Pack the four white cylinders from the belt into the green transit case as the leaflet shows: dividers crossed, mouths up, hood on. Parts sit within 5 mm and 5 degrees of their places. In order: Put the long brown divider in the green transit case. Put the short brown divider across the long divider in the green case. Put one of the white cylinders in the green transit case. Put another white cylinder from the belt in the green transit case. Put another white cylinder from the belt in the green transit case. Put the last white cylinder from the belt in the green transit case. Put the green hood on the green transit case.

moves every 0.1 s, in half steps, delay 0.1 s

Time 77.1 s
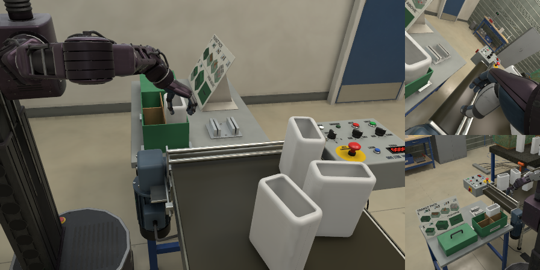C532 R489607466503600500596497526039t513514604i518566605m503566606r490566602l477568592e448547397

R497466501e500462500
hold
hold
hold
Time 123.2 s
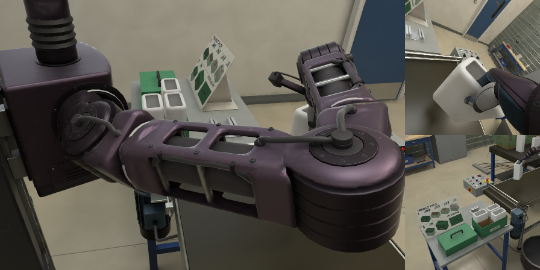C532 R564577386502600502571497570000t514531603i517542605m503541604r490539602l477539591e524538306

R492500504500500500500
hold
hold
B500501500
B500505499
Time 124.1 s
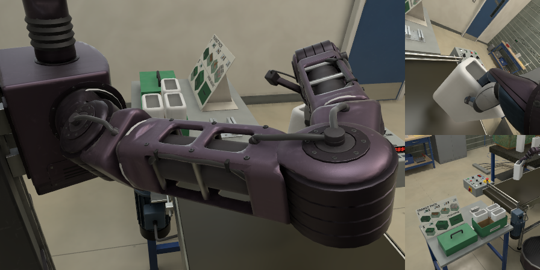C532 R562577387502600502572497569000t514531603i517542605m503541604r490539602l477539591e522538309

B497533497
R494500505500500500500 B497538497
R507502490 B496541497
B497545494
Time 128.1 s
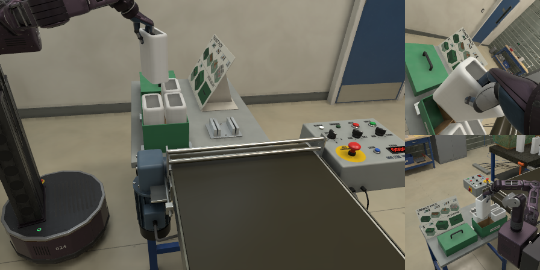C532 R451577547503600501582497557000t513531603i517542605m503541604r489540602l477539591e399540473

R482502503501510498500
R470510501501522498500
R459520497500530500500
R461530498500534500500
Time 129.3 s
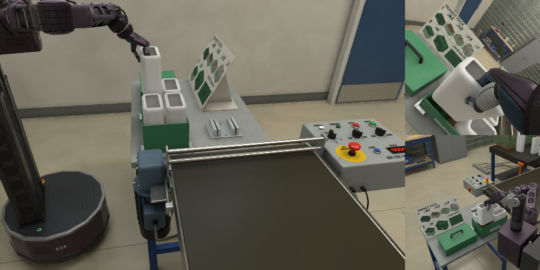C532 R447596546503600500595497530000t513531603i518542605m504541605r489540602l477539591e402545475

hold
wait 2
R499498504
R499498504500502500500e500494500
Re499490502
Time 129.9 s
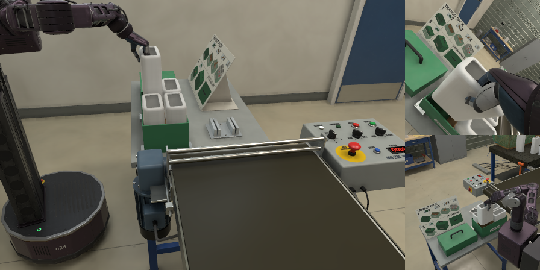C532 R447595546504600500595496530000t513531603i518542605m504541605r489540602l477539591e402545475

hold
hold
R497496501m500495497r501498499
R496498501
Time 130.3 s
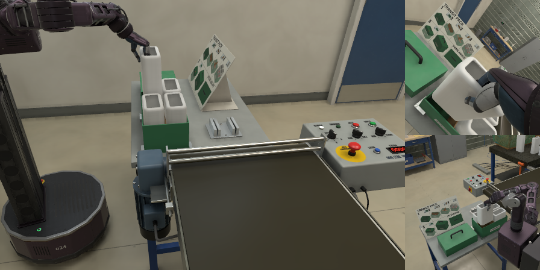C532 R447596547503600501596497529000t513531603i518542605m504541605r489540602l477539591e402544475

R493502502501502498500
R491508501501504498500
R491508503498506499500
R493508502
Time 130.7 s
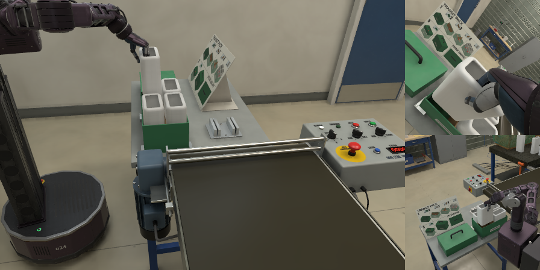C532 R446597547504600501596496527000t513531603i518542605m503541605r489540602l477539591e402544475

R495510503
R496512501
R496512499l501499500
R498510499
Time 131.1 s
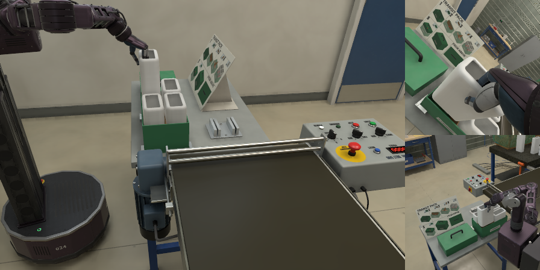C532 R445599547504600500597497526000t513531603i518542605m503541605r489540602l477539591e403545476

R499510502
R499512504
R497512501
R497512501
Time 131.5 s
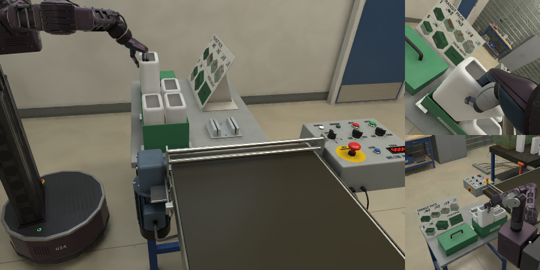C532 R445602547503600500597497526000t513531603i518542605m503541605r490540602l478539592e403546476

R497512501
R497512503
R497508503
hold
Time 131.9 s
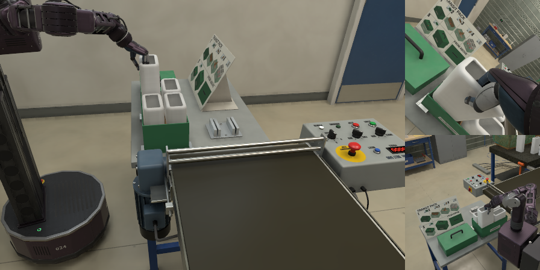C532 R445604547504600500597497526000t513531603i518542605m503541605r490540602l478539592e404547476

hold
R499502502
R500520500500500500500
R501540498501500503500
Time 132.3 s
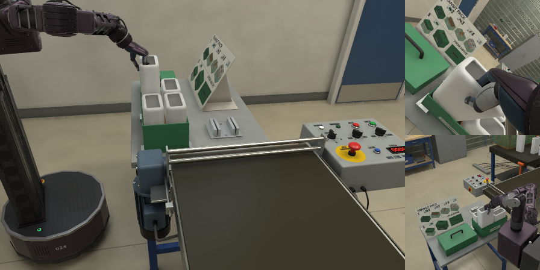C532 R446605547504600500597497526000t513531603i518542605m503541605r490540602l478539592e404547477

R499556497
R498562499
R497564503
R497564503
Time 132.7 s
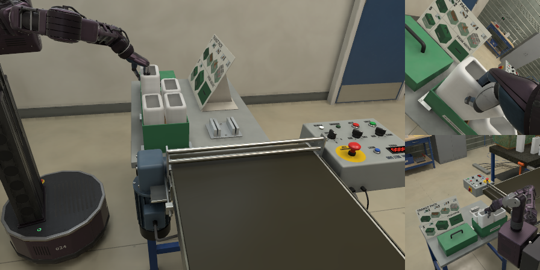C532 R446617546502600500597498526000t513531603i518542605m503541605r490540602l478539592e405552478

R497558503
R497548501
R497538501
R497530501t501522490i498485492m500496498r500499500
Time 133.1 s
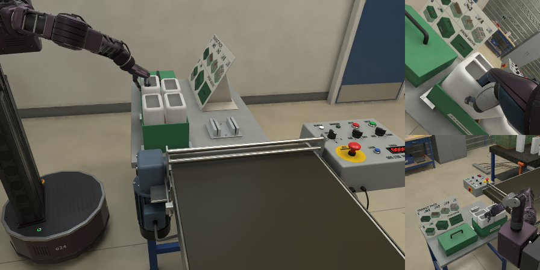C532 R446628547502600500597498526000t513531603i518542605m503541605r490540602l478539592e408557480

R497516501t500508498i499495498m500499500r500499500
Rt500499500i500501500m500501500r500501500l500501500
Rt500497500i500503500m500503500r500504500l500502500
Rt500496499i501507501m500506500r500505500l500505500
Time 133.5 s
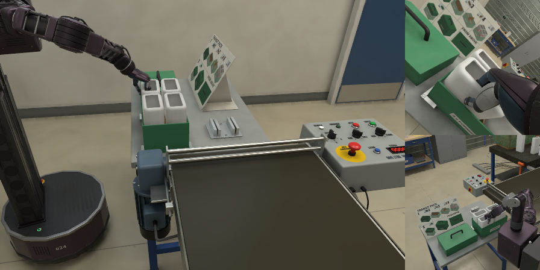C532 R446631547502600500597498526001t513529604i518543605m503542605r489540602l478539591e408559481

Rt499484500i501518500m500519501r499522501l499524501
R497500501t499481501i500518500m500522501r499525501l499524501
Rt500487501i499516499m500517500r500519500
Rt500496500r501508499l501508499
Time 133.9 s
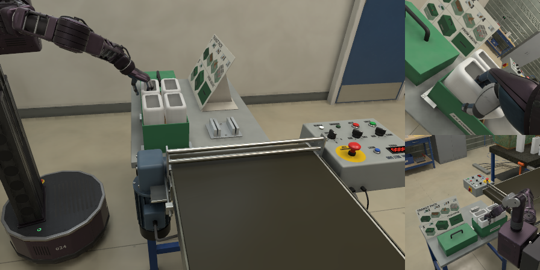C532 R445631547502600500597498526034t512514604i518560606m503561606r488562604l476561593e408559481

Rl500505499
Rt500501500
hold
hold
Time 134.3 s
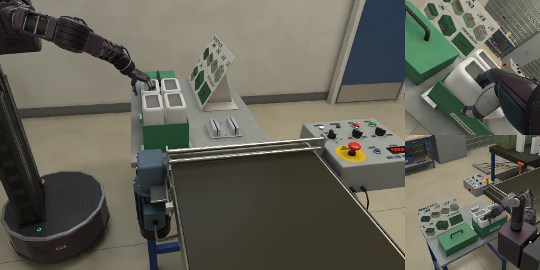C532 R445631547502600500597498526040t513513604i517566605m503565605r489566603l477567592e408559481

hold
R500466500
R501432503t500495500i500505500m500505500r500505500l501503500
R501406515
R503406537
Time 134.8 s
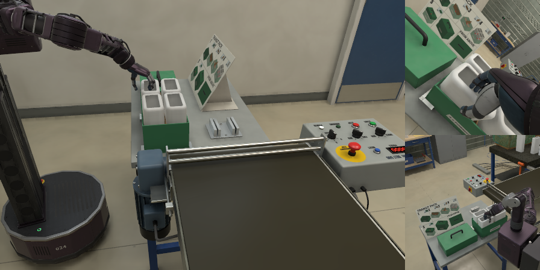C532 R446623547503600501597497526044t513511604i517568605m503568605r489568603l477569592e407557479

R507430569500502500500l500503500
R510462600500504500500e548470587
R512488619498506499500
R511500623498506499500
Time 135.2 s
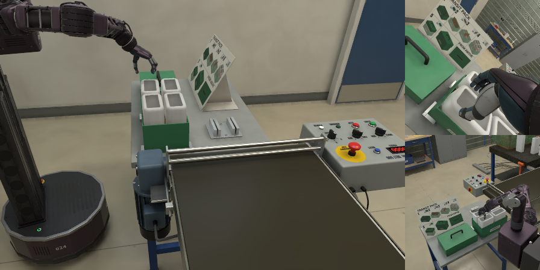C532 R448611561502600501597497524049t513508604i517570605m503570605r489571603l477573592e412550488

R508510620500504500500
R507518618502504501500e528510622
R509526616500504500500
R512530615501504498500
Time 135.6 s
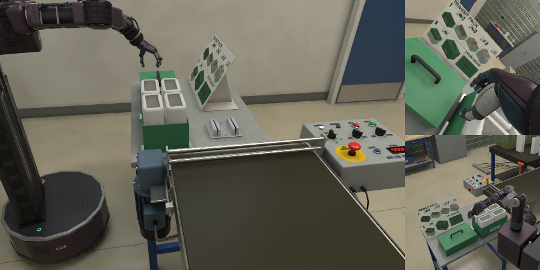C532 R450614585502600500598498521050t513508604i517570605m503570605r489571603l477573592e420550512

R512536613501504498500
R512540609501504498500
R510542608501504498500e481540612
R509542604e474544609
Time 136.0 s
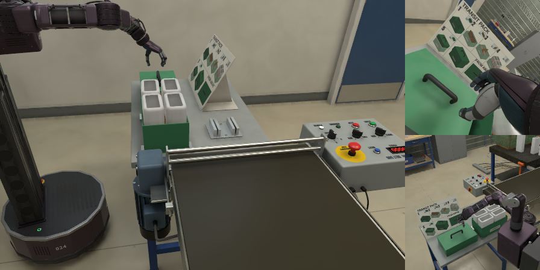C532 R452620604502600499598499518050t513508604i517570605m503570605r489571603l477573592e421557535

R506542575501502498500e474540582
R502540547e479534554
R502528520
hold
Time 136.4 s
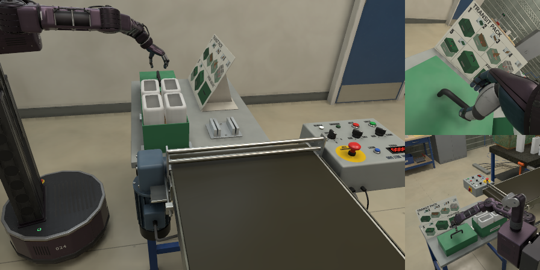C532 R454629621502600499599499517050t513508604i517570605m503570605r489571603l477573592e416564553

hold
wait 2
R497498501
R497502501
R497516501
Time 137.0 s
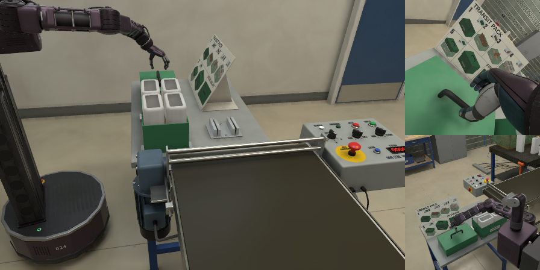C532 R454630621502600499599498517050t513508604i517570605m503570605r489571603l477573592e416565554

R497532501503502499500t500506500i500494500m500495500r500495500l500495500
R496540501
R496544501m500495500
R496540501t500504500i500496500m500496500r500496500l500496500
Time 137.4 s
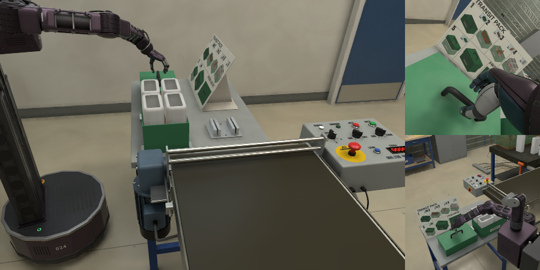C532 R454635621503600500599497516042t513512604i517566605m503567605r489567603l477569592e415569555

R496534501t500508499i500496500m500498500
R496520501t500502500i500498500m500498500
Rt501511498i500494499m500496499
R497500501t500498500i500501500m500499500
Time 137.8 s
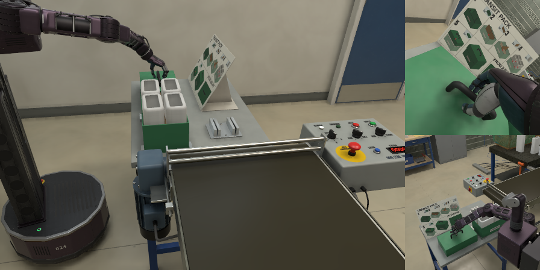C532 R454642621503600500599497516032t513518604i517562605m503563605r490564603l477565592e413574556

Rt500503500i500496500m500495500r500494500l500496500
Ri500497501
Rm500495500r500494500l500496500
Rt500503500i500496500m500495500r500494500l500496500
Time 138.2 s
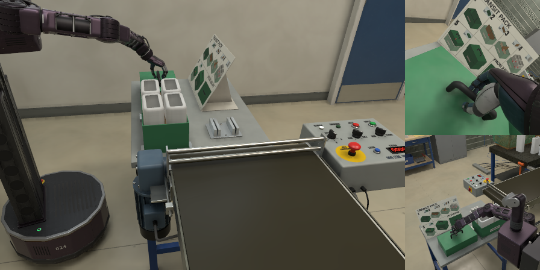C532 R454642621503600501599497516025t513521604i517558605m503558605r490559603l477562592e413574556

Ri500494500m500495500r500494500l500496500
Rt500502501i500494500m500495500r500494500l500495500
Rt500503500i500495500m500495500r500494499l500495500
Rt500503500i500494500m500495500r500494499l500495500
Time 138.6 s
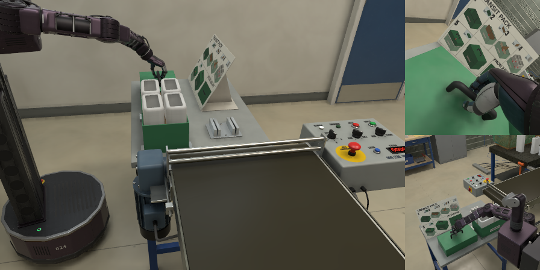C532 R454642621503600501599497516016t513523604i517552606m503553605r490552603l477557592e413574556

Rt500504500i500494500m500495500r500494500l500495500
Rt499504500i500494500m500495500r500495500l500495500
Rt499504500i500494499m500495500r500495500l500495500
Rt500504500m500495500l500495500
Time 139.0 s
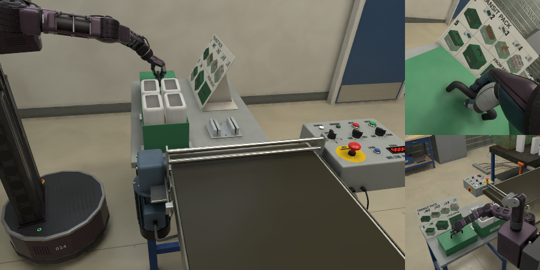C532 R454642621503600501599497516007t513527604i517546606m503547605r489546602l477551592e413574556

Rt500504500i500497500m500496500l500495500
Rt500502500i500499500m500499500r500498500l500497500
Rt501513495i499493497m500498498r500495500
Rt503525488i499486493m501495496l501497499
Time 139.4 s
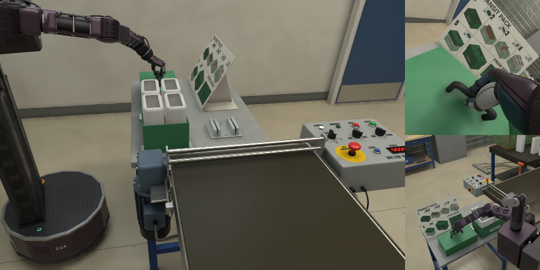C532 R454642621503600501599497516002t512529605i518544606m503543605r489542602l477547592e413574556

Rt505533481i499482490m501492495r501495497
Rt505530483r502493497l501496499
Rt504528485
Ri500481490r501497499
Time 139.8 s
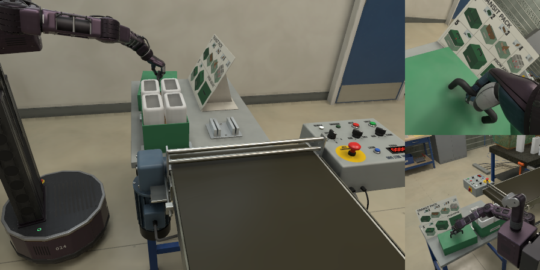C532 R454643621503600501599497516000t514534603i516542605m504538602r490538602l477545592e413574556

R498496499r501497498l501498499
hold
Rt502527485
Ri499482491r500498499
R496494499
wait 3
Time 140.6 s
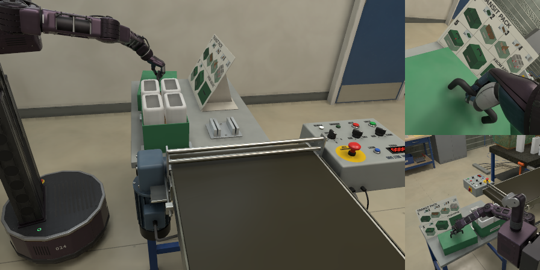C532 R454642621503600501599497516000t514534603i517542605m504538602r490538602l477545592e413574556

R498466499
R497432497e515450486
R498402493
R497388489
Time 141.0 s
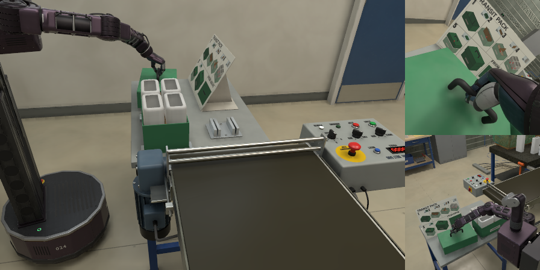C532 R454637621503600501599497516000t514534603i517542605m504538602r490538602l477545592e415570554

R500380487t501526485l502498499
R500380487e510428476
R500380487e505428477
R499380485e501426477
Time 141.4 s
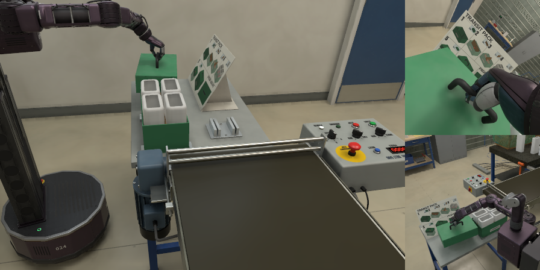C532 R454615618503600501599497516000t514534603i517542605m504538602r490538602l478545591e418556548

R500382479e495416475
R502392467t501526487i498481490l501499499e488404471
R508414442500498500500e492420445
R513440414500496500500e501450416
